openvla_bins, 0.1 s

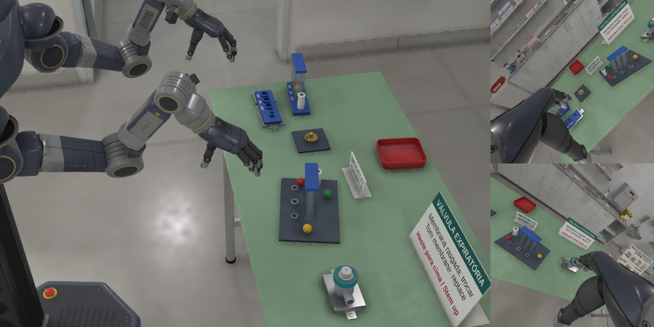R -33 1 1599, 0 75 66, 100 2 -3, 96, tips 15 -12 123, 21 106 124, 4 106 125, -13 107 122, -28 104 102. L -96 -292 1941, 0 75 66, -100 -2 2, 96, tips 15 12 123, 21 -106 124, 4 -106 125, -13 -107 122, -28 -104 102. Base. Camera 2204, 0 -75 -66

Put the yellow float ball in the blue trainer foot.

128 128 128 128 128 128 255 128 128 128 128 128 128 128 128 128 128 128 128 128 128 128 128 128 128 128 128 128 255 128 128 128 128 128 128 128 128 128 128 128 128 128 128 128 145 124 128
